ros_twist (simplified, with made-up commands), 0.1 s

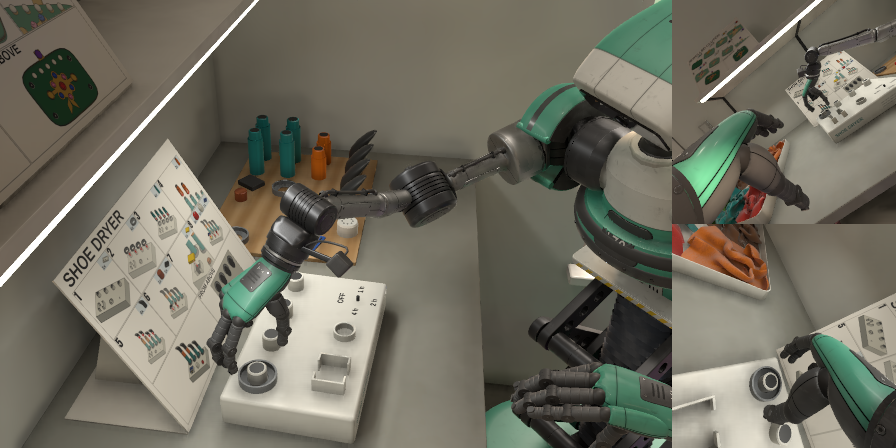R 767 -117 111, 0 0 -100, 100 9 0, 72, tips 15 3 124, 24 90 125, 6 91 125, -10 40 66, -21 39 60. L 553 246 192, 41 -46 -79, -53 59 -62, 96, tips 15 12 123, 21 -106 124, 4 -106 125, -13 -107 122, -28 -104 102. Base. Camera 1053 578 806, -43 -72 -54, -86 51 1

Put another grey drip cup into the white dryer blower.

right_twist: {linear: {x: -0.117, y: -0.149, z: 0.025}, angular: {x: 0.00, y: -0.02, z: -0.11}}
right_gripper: {position: 0.072}
right_thumb: {thumb_x: 0.000, thumb_y: 0.000, thumb_z: 0.000}
right_index: {index_x: 0.000, index_y: 0.000, index_z: 0.000}
right_middle: {middle_x: 0.000, middle_y: 0.000, middle_z: 0.000}
right_ring: {ring_x: 0.000, ring_y: 0.000, ring_z: 0.000}
right_little: {little_x: 0.000, little_y: 0.000, little_z: 0.000}
left_twist: {linear: {x: 0.000, y: 0.000, z: 0.000}, angular: {x: 0.00, y: 0.00, z: 0.00}}
left_gripper: {position: 0.096}
left_thumb: {thumb_x: 0.000, thumb_y: 0.000, thumb_z: 0.000}
left_index: {index_x: 0.000, index_y: 0.000, index_z: 0.000}
left_middle: {middle_x: 0.000, middle_y: 0.000, middle_z: 0.000}
left_ring: {ring_x: 0.000, ring_y: 0.000, ring_z: 0.000}
left_little: {little_x: 0.000, little_y: 0.000, little_z: 0.000}
cmd_vel: {linear: {x: 0.000, y: 0.000}, angular: {z: 0.00}}
